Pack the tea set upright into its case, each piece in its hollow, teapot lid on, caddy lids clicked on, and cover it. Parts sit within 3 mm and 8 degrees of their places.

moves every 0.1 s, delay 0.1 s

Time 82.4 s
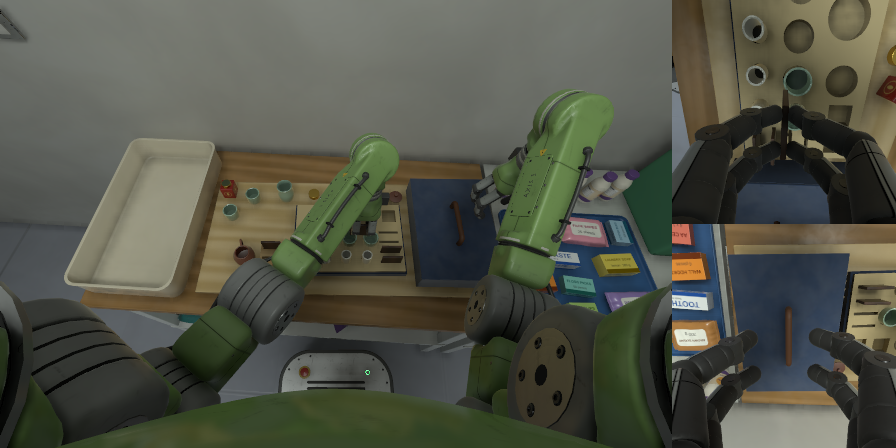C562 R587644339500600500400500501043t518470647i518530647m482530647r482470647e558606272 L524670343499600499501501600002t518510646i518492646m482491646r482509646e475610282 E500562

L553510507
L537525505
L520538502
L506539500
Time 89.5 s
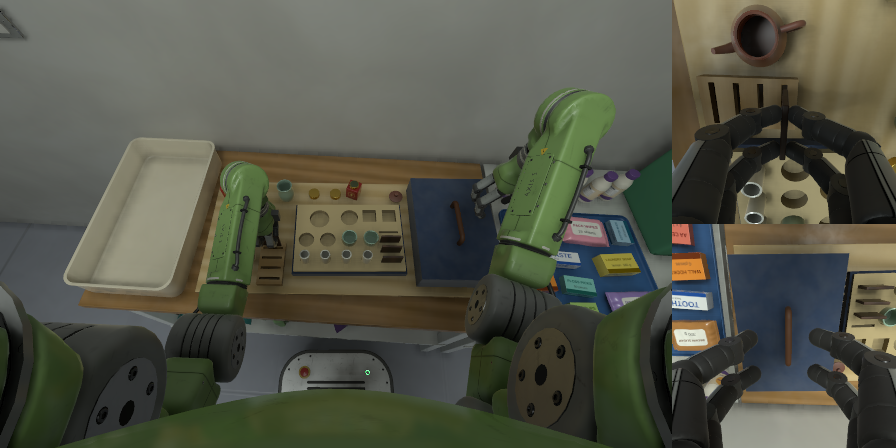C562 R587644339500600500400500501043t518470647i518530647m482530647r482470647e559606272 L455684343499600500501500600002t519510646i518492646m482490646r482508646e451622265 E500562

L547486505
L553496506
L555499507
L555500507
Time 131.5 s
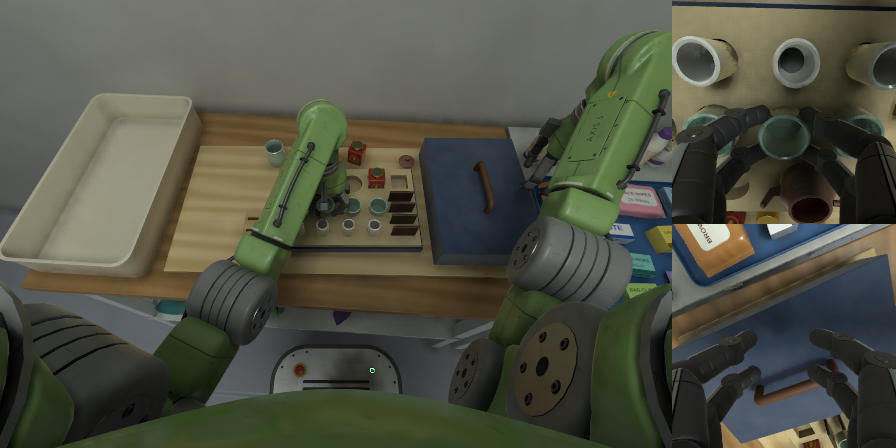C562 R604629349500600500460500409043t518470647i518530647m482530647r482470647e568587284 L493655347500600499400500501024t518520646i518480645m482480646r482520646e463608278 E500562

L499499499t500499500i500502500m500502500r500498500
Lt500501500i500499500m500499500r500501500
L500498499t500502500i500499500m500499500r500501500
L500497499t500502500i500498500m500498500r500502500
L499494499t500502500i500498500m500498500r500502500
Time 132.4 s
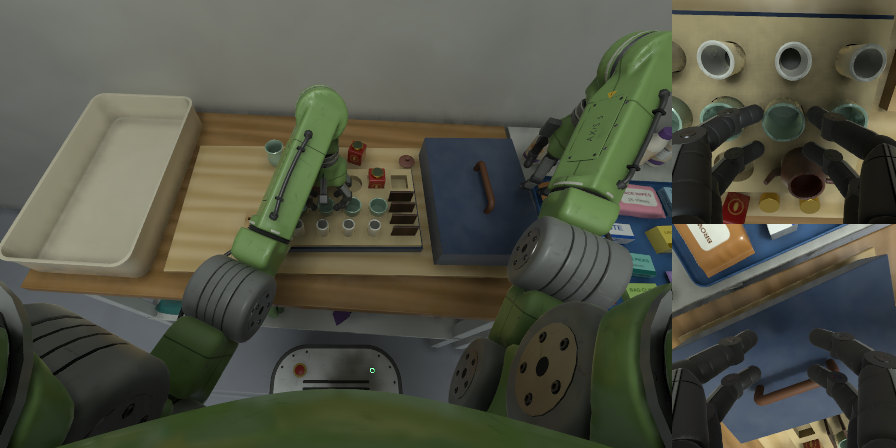C562 R604629349500600500460500409043t518470647i518530647m482530647r482470647e568587284 L491643349500600499400500501040t518528646i518472646m482472646r482528646e463602280 E500562

L474483529500508500500t500501500
L469494536500513500500
L467501538500516500500i500499500r500501500
L467502538501517499500
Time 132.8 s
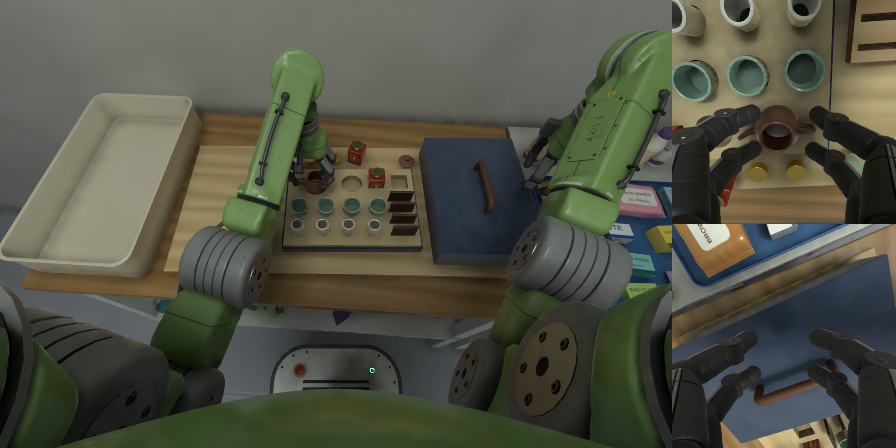C562 R604629349500600500460500409043t518470647i518530647m482530647r482470647e568587284 L480641362500600498401500517041t518529646i518472646m482471646r482528646e461599291 E500562

L468502538501517499500
L468501538502518500500
L468501538502517500500
L468502537502516500500
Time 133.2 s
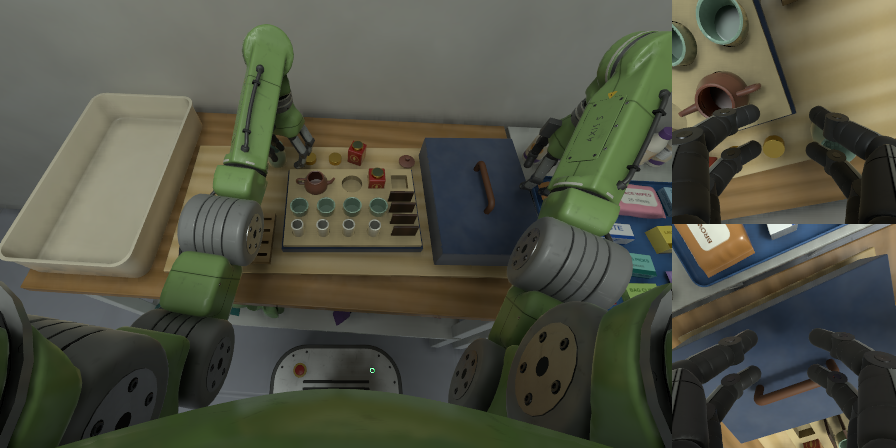C562 R604629349500600500460500409043t518470647i518530647m482530647r482470647e568587283 L467642378501600498409501541042t518529646i518471646m482471646r482529646e457597305 E500562

L472501532502511500500
L478501525502506500500
L488500514
hold
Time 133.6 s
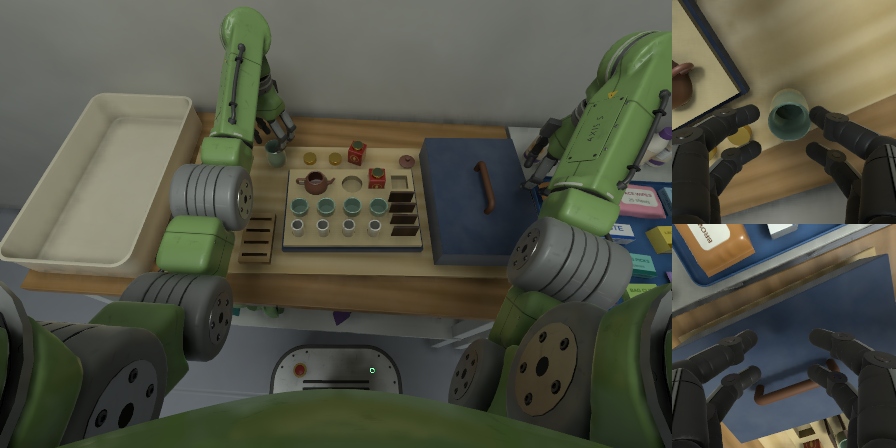C562 R604629348500600500460500409043t518470647i518530647m482530647r482470647e568587283 L458643389501600499414502550042t518529646i518471646m482471646r482529646e453594314 E500562

hold
hold
L500511499t500503500i500497500m500496500r500503500
L500522500500501500500t500504500i500496500r500504500
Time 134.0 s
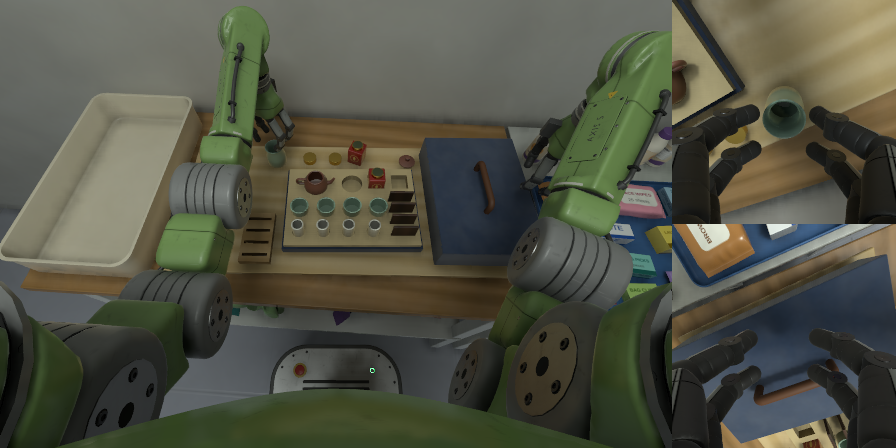C562 R604629349500600500460500409043t518470647i518530647m482530647r482470647e568587283 L458644390501600500414501550042t518529646i518471646m482471646r482529646e453596314 E500562

L500526500
L500520500
L500511498
L500503498
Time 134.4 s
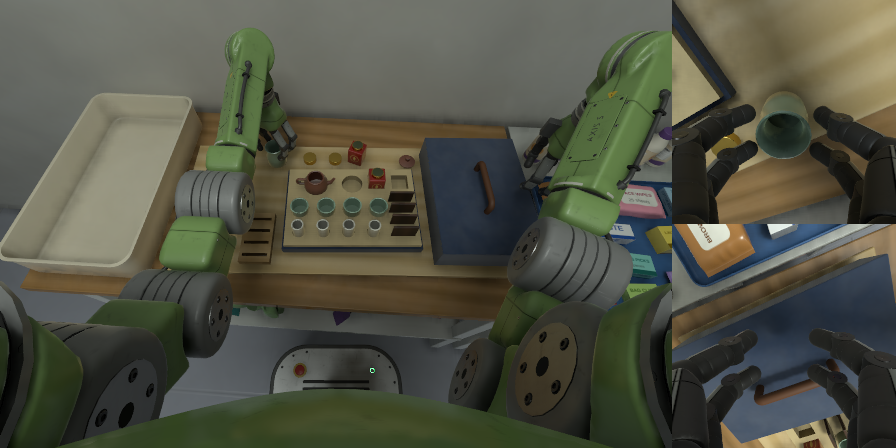C562 R604629348500600500460500409043t518470647i518530647m482530647r482470647e568587283 L459653390501600499414501551049t518533646i518468646m482468646r482533646e454600313 E500562

hold
hold
Lt500498500i500502500m500502500r500498500
Lt500492500i500508500m500508500r500492500
Lt500488500i500511500m500511500r500489500
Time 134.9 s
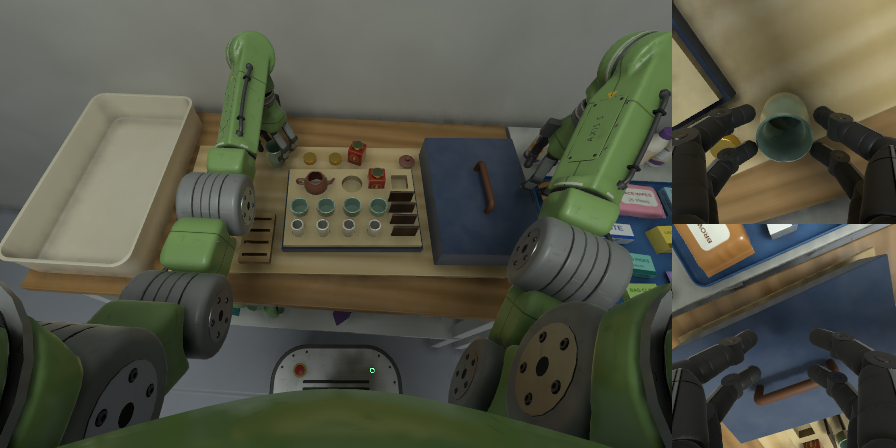C562 R604629348500600500460500409043t518470647i518530647m482530647r482470647e568587283 L459653390501600499414501551045t518530646i518469646m482470646r482531646e454600313 E500562

Lt500488500i500511500m500511500r500489500
Lt500498500i500502500m500503500r500497500
Lt500496498i500507498m500507498r500493498
Lr500494498
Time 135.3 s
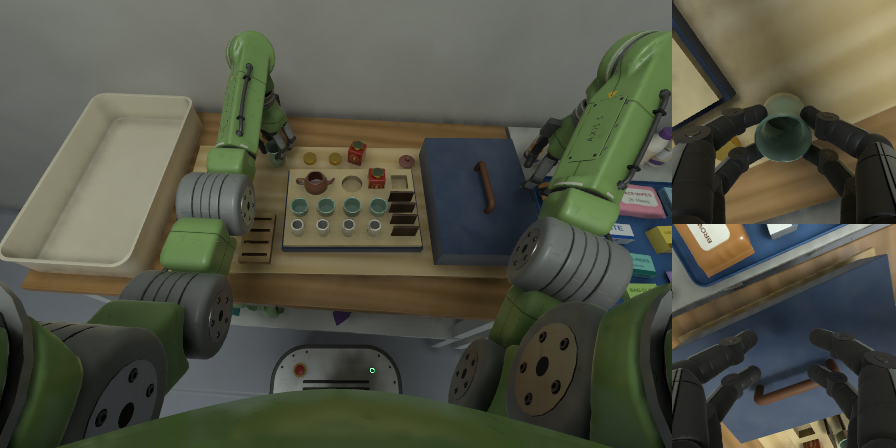C562 R604629348500600500460500409043t518470647i518530647m482530647r482470647e568587283 L459653390501600499414501551028t518522646i518478646m482478646r482522646e454600313 E500562

L499496499t500495499i500507499m500507499
L499491499i500504499m500505499
L499478499t500497500i500502500m500503500r500498500
L500466498m500503499
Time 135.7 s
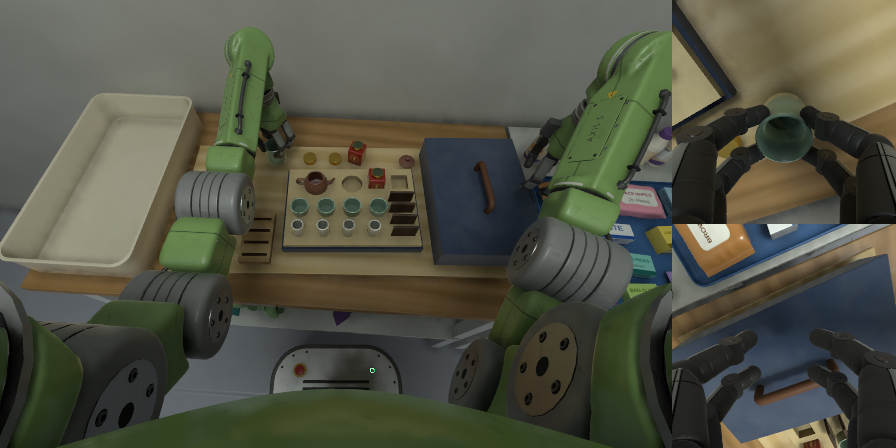C562 R604629348500600500460500409043t518470647i518530647m482530647r482470647e568587283 L459647390501600500414501551025t519521646i518480646m482480646r482520646e454598313 E500562

L507459496i500503499m500504499r500497499
L515461491500502500500t500496499i500504499r500496499
L527473485500507500500i500505499m500506499r500495499
L537487481499513500500t500495498i500506498m500506498
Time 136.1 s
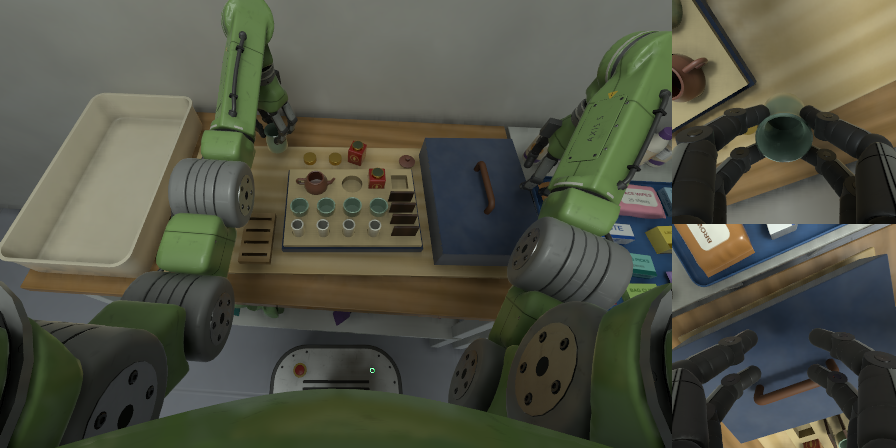C562 R604629348500600500460500409043t518470647i518530647m482530647r482470647e568587283 L465634387501600501416500555024t519520646i518480646m482480646r482519646e457591312 E500562

L540497479499517500500
L538498480499519500500
L536500481499519500500i500505499
L536500481499519500500e516498490
